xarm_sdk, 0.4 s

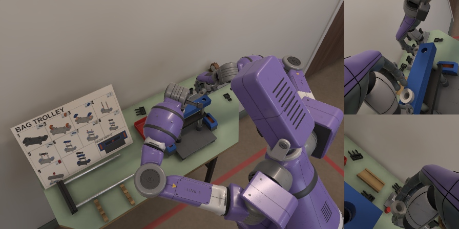R 521 -208 180, 0 0 -100, 99 -15 0, 19, tips 15 31 124, 24 66 125, 7 64 125, -10 44 56. L 492 -9 273, 1 0 -100, -48 87 0, 34, tips 15 -22 124, 24 -70 125, 6 -71 125, -10 -42 60. Base. Camera 59 634 1223, 37 -49 -79, -77 -63 3
right.set_servo_cartesian([520.8, -208.0, 180.1, 179.9, 0.2, 81.5])
right.set_gripper_position(166)
right.move_thumb(15.5, 31.3, 123.8)
right.move_index(23.6, 66.1, 125.1)
right.move_middle(7.1, 64.0, 124.6)
right.move_ring(-10.3, 43.5, 55.9)
left.set_servo_cartesian([492.0, -8.9, 273.3, -179.8, 0.8, -151.0])
left.set_gripper_position(298)
left.move_thumb(14.9, -22.0, 123.7)
left.move_index(23.9, -70.2, 125.2)
left.move_middle(6.4, -70.9, 124.9)
left.move_ring(-9.8, -41.6, 60.0)
base.move(0.0, 0.0, 0.0)

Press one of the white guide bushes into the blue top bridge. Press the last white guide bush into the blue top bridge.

right.set_servo_cartesian([520.7, -207.9, 180.2, 179.9, 0.2, 81.5])
right.set_gripper_position(35)
right.move_thumb(18.3, 57.7, 113.6)
right.move_index(21.6, 50.5, 120.2)
right.move_middle(6.2, 51.0, 119.3)
right.move_ring(-10.2, 43.1, 55.9)
left.set_servo_cartesian([487.9, 0.9, 269.5, -179.9, 0.8, -151.0])
left.set_gripper_position(304)
left.move_thumb(14.8, -21.8, 124.6)
left.move_index(23.9, -71.2, 125.2)
left.move_middle(6.3, -70.6, 124.9)
left.move_ring(-9.8, -40.4, 66.0)
base.move(0.0, 0.2, 0.0)
